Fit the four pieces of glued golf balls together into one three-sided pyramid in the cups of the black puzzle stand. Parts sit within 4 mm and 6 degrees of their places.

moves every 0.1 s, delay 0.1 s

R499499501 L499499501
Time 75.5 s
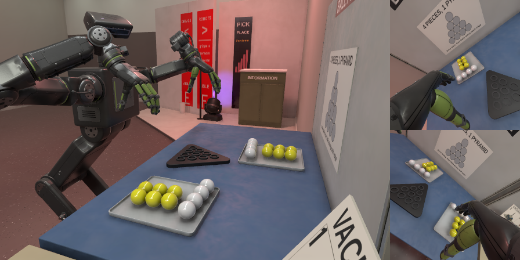C515 R456535442501600500596499473096t515488623i521606624m504606625r487607622l472604602e374516409 L507532517500600500404500527096t515512623i521394624m504394625r487393622l472396602e497504596

B500499496
B500496486
B500493472
R499499500 B500489458
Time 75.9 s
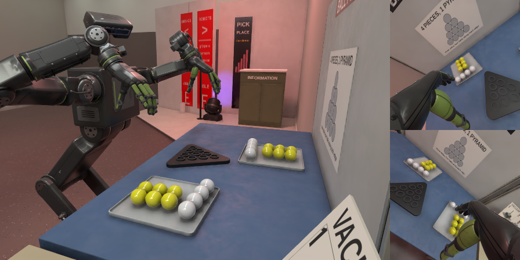C515 R452535439500600500595500469096t515488623i521606624m504606625r487607622l472604602e368517409 L506532511500600500405500531096t515512623i521394624m504394625r487393622l472396602e499504590

B500486446
B500483437
B500482431
B500481427
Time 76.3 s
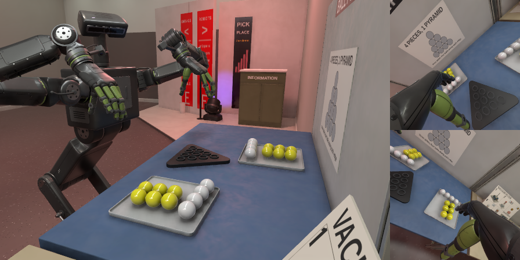C515 R426535421501600500586500450096t515488623i521606624m504606625r487607622l472604602e342517410 L494532481500600500414500550096t515512623i521394624m504394625r487393622l472396602e504504564

B500481426
B500481429
B500483434
B500485441
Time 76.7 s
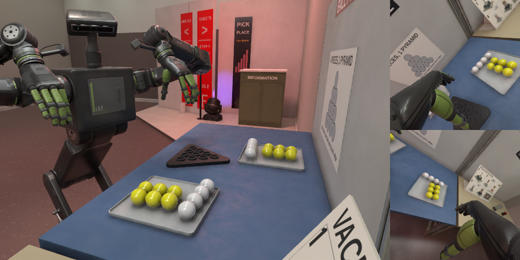C515 R401535411501600500575500434096t515488623i521606624m504606625r487607622l472604602e312517417 L479532457500600500424500566096t515512623i521394624m504394625r487393622l472396602e503504533

B500488452
B500491465
B500494478
hold
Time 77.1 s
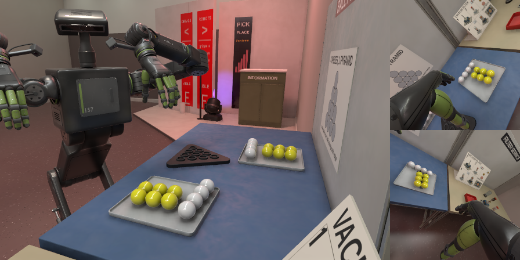C515 R385535408501600500567499426096t515488623i521606624m504606625r487607622l472604602e298516424 L467532444500600500432500574096t515512623i521394624m504394625r487393622l472396602e501504517

hold
hold
hold
hold
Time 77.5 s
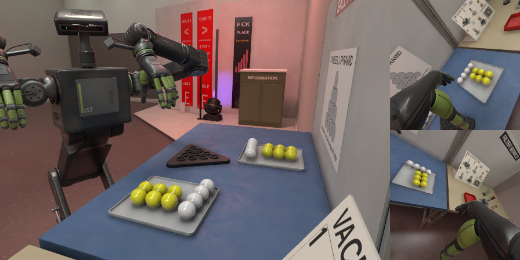C515 R385535408500600500567500426096t515488623i521606624m504606625r487607622l472604602e297516424 L468532444500600500432500574096t515512623i521394624m504394625r487393622l472396602e501504517

L499499501
hold
Li501500500r500511501l500502501
Li502500500m501500500r500542494l502524507
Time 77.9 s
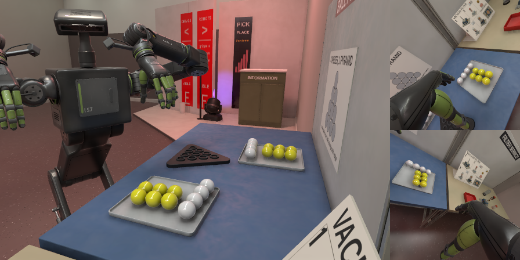C515 R385535408501600500567500426096t515488623i521606624m504606625r487607622l472604602e297516424 L467532444500600500432500574096t515512623i522395624m504394625r487401622l472398603e501504517

Li502500500m502500500r502563467l506554496
Lr503550448l507560468
Ll505537455
Ll501510466
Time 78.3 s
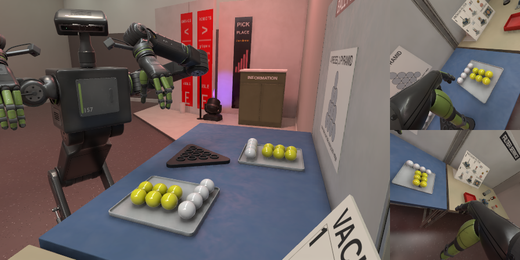C515 R385535408501600500567500426096t515488623i521606624m504606625r487607622l472604602e297516424 L467532444500600500432500574096t515512623i523394624m506394625r490461572l479462570e501504517

Ll500500486
Lt500499500i500502501m500501500r500499495l500499494
L502501499t500497501i500504501m500502500
L506503495500499500500t500491502i500507502m500505500r500500496l501500497
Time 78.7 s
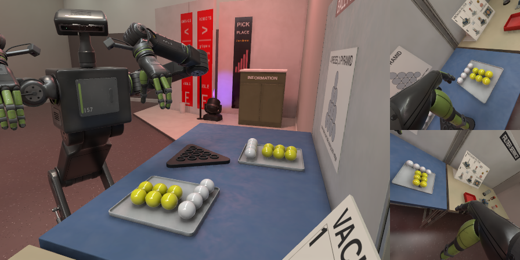C515 R385535408501600500567500426096t515488623i521606624m504606625r487607622l472604602e297516424 L468532443500600500432500574096t515510624i523398625m506395625r490460566l479461560e501504517

L511508488500497500500t500495501i501504500m500505500r500500499l500500499
L517514481500495500500t500497501i500501500m500501500
L523520474500493500500t500489502i500505501m500505501r500499499l500499499
L527523469499492500500t500495500i500505500m500506500r500499500l501500500
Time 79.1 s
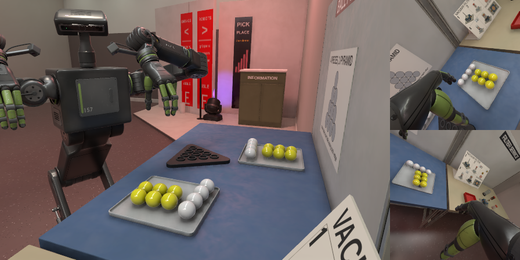C515 R385535408501600500567500426096t515488623i521606624m504606625r487607622l472604602e297516424 L474538435500600501427499569088t515503625i523402626m506399626r490460566l478461559e500508513

L529526466499491500500t500492499i500510500m500511500l500500501
L530527466499491499500t500496498i500508499m500511499r500500501e490512481
L529528467499491499500t500493499i500509499m501512500e488512480
L528529468499490499500t500496500i500499500m500503500e486514479
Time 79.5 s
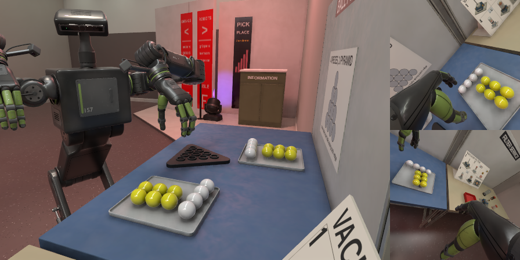C515 R385535408501600500567500426096t515488623i521606624m504606625r487607622l472604602e297516424 L487550420499600501419499559066t515494624i523414625m506413625r490460566l478461560e496513505

L527532469499490499500t500487500i500505500m500506500r500500498l501500498
L525534471499491499500t500496500m500505500r499500500l501500500
L521533476499492500500t500497500i500504500
L517530481499493499500t500499500i500504500m500503500r500500501
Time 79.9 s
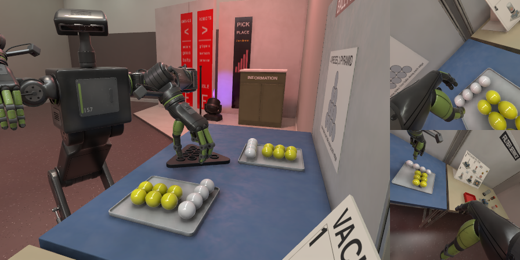C515 R385535407501600500567500426096t515488623i521606624m504606625r487607622l472604602e297516424 L498567406499600501411499546053t515487625i523418626m506420625r490460566l479461560e488521495

L512524487498495499500t501487499i500506500m500505499r500500499l500500499
L506517493498497499500t500499500i500503500m500501500r501500500l500500499
L503509498499498499500t500491499i500505499m500505499r500500499l500500499
L501503500t499506500i500499500m500498500r500500501l500500501
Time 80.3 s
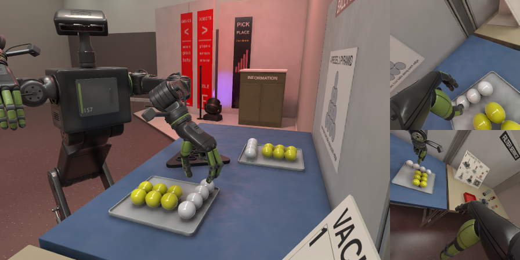C515 R385535408501600500567500426096t515488623i521606624m504606625r487607622l472604602e297516424 L501574403500600500409500542040t515479624i523424625m506424625r490460565l479461559e483526490

hold
hold
hold
hold
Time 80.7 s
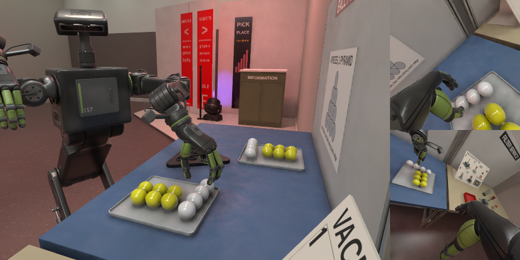C515 R385535408501600500567500426096t515488623i521606624m504606625r487607622l472604602e297516424 L501574402500600500409501542049t514485624i523421626m506421625r490460566l478461560e483526490

hold
hold
L500498502
L500497503
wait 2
L500500501
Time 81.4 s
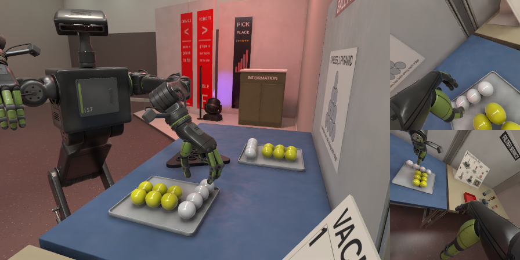C515 R385535408501600500567500426096t515488623i521606624m504606625r487607622l472604602e297516424 L501573403500600500409501542049t514485624i523421626m506421625r490460566l478461560e484526491

L500503501500500501500
L500507501
L500514501
L500520500
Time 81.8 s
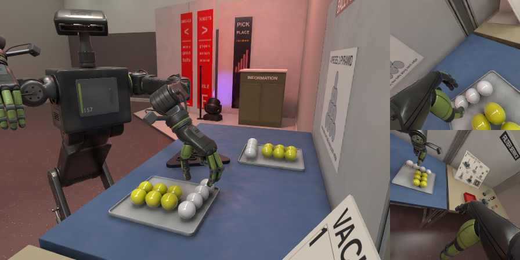C515 R385535408501600500567500426096t515488623i521606624m504606625r487607622l472604602e297516424 L501578403500600500409499542049t514485624i523421626m506421625r490460566l478461560e483528491

L500522500
L500521501
L500516502e498507498
L500510502t500494501i500506500m500505501e499502500
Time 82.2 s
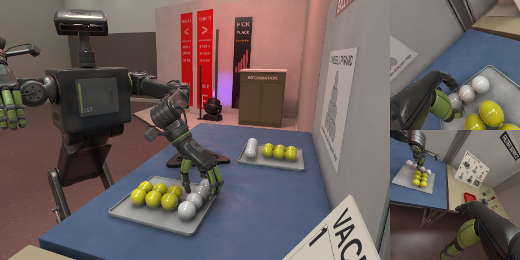C515 R385535408501600500567500426096t515488623i521606624m504606625r487607622l472604602e297516424 L501586402499600500409499542049t515485624i523421626m506421625r490460566l478461560e482532490

L500504501t500487501i500512500m500511501
L500501501t500488500i500512500m500512500
L500500501t500487500i500513500m500513500
L500501502t500495498i500501499m500503498r500500499
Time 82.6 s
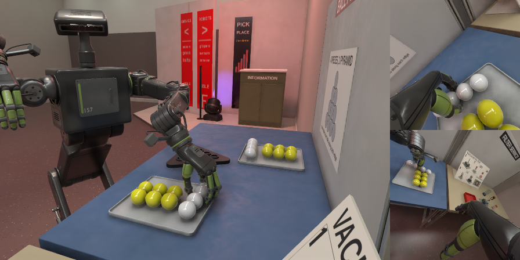C515 R385535408501600500567500426096t515488623i521606624m504606625r487607622l472604602e297516424 L501588402500600500409500542027t515475625i523435626m506431626r490460566l478461560e482533490

Lt501487496i500502498m500505497r500500497l501500498
Lt502482493i499504497m499506496l501500497
Lt501488496m499506497r500500497
Lt500489497i499507498m500509497r500500497l501500497
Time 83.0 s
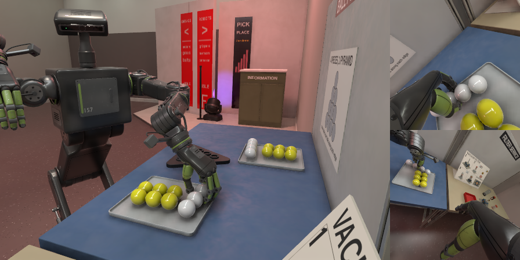C515 R385535408501600500567500426096t515488623i521606624m504606625r487607622l472604602e297516424 L501589402500600500409500542021t516469623i523435624m506432625r490460563l479461557e482533490

Li500507499r500500497
Li500506499m500508498r500500497l500500498
L500497501t500488497m499506498r500500497l500500498
hold
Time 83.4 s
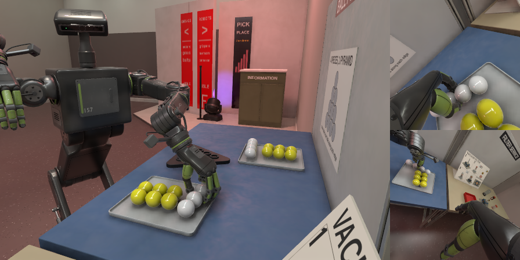C515 R385535408501600500567500426096t515488623i521606624m504606625r487607622l472604602e297516424 L501588402500600500409500542021t515471624i523437624m507433625r490460560l479461554e482533490

L500497502i499504499r500499497l500499498
hold
hold
L500498501m500507498r499499499l500499499
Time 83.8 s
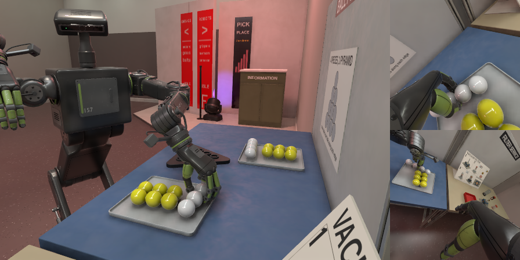C515 R385535408501600500567500426096t515488623i521606624m504606625r487607622l472604602e297516424 L501588403500600500409500542021t515470624i523436625m506433625r490459557l479460552e482533490

L500496501
L499493501
L499487504t500488497r500498499l500499499
L499480509
L499474517500499500500t500487496i500506498
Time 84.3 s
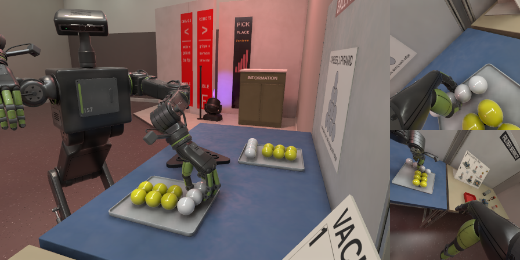C515 R385535407501600500567500426096t515488623i521606624m504606625r487607622l472604602e297516424 L501583404500600500409500542020t515470624i523436625m507433625r490457556l478458551e484530492

L498470526t500485495i500507498m499509497
L497472535500498501500t500483494i500508497m499510496
L496476544500498501500t500482494e528487531
L494481549500498501500i499508498e528489536
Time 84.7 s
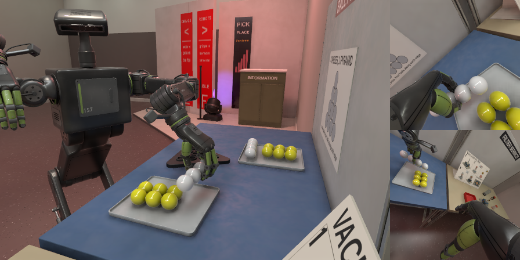C515 R385535408501600500567500426096t515488623i521606624m504606625r487607622l472604602e297516424 L500573415500600499408500540019t514470623i523437624m506433625r490457556l478458551e496525503

L494485552500497501500i499507498e525491537
L494489553500497501500
L494491554
L494492554500498501500
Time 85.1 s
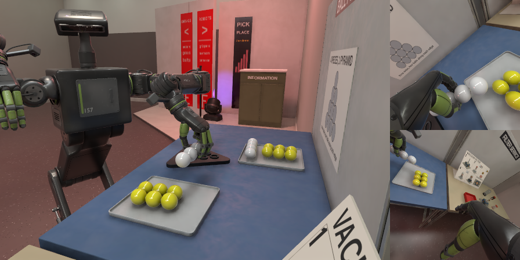C515 R385535408501600500567500426096t515488623i521606624m504606625r487607622l472604602e297517424 L497567440499600498407500537019t514469623i523437624m506433625r490457556l478458551e506522520

L495495554500497501500
L495497555e512499539
L494499555501498501500e510499540
L494502554500497501500e507500540
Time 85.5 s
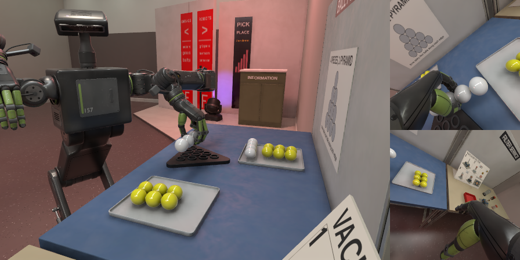C515 R385535408501600500567500426096t515488623i521606624m504606625r487607622l472604602e297517424 L495565460499600497406500534019t514469623i523437624m506433625r490457556l478458551e512522538

L495507552500497501500
L495510547t502483495
L496512540501498500500
L497512529
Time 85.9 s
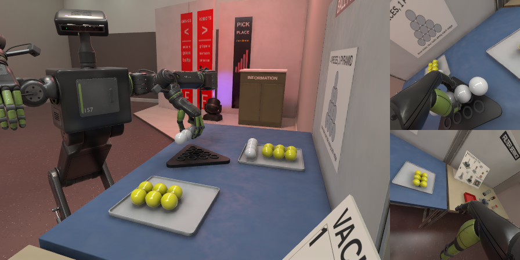C515 R385535408501600500567500426096t515488623i521606624m504606625r487607622l472604602e297517424 L492569481499600496405500531019t514469623i523437624m506433625r490457556l478458551e513525554

L498511518500499501500
L499507509
L500502504
hold
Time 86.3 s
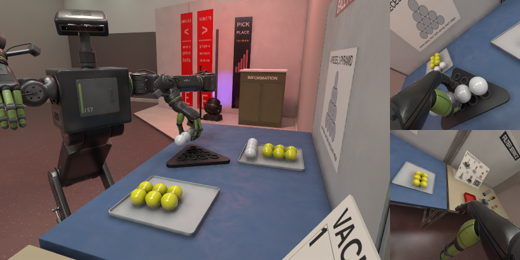C515 R385535408501600500567500426096t515488623i521606624m504606625r487607622l472604602e297517424 L492573488499600496404500530019t514469623i523437624m506433625r490457556l478458551e513527559

hold
hold
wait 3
L500501500
hold
